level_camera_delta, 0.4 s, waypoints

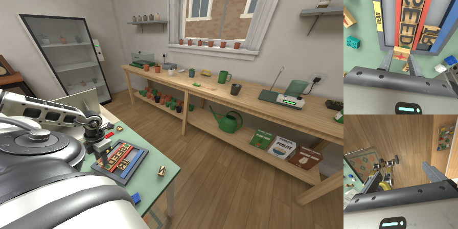R 439 133 -101, 0 100 0, 77 0 -64, 110. L -319 472 300, -9 98 -15, 87 0 -50, 41. Base. Head 40 36. Camera 1374, 0 59 81, 100 0 0

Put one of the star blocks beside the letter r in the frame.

R500500500 L562509474500487500490 B500500500
